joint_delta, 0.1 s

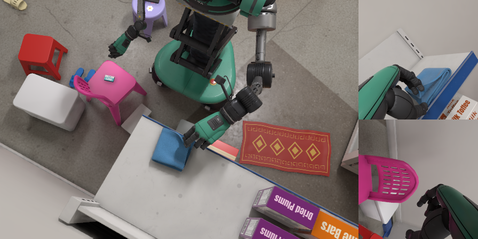R joints -28 36 -17 102 -60 -47 46, 309 -399 578, 20 -76 -61, 96 26 -1, 34, tips 15 13 125, 15 80 126, 7 43 74, -10 40 66, -21 39 60. L joints 73 26 -8 83 51 -81 -13, 676 238 1164, 41 -22 -88, -78 41 -47, 23, tips 15 -28 124, 23 -65 125, 6 -66 125, -10 -40 66, -22 -40 59. Torso joints 212. Camera 909 293 2189, -25 -11 -96, -47 88 2

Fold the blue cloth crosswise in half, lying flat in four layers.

R500500500500500500500501i500501500m500500500r500500500l500500500 L500502501505501496502501t500500500i501500500m500500500r500500500l501501501
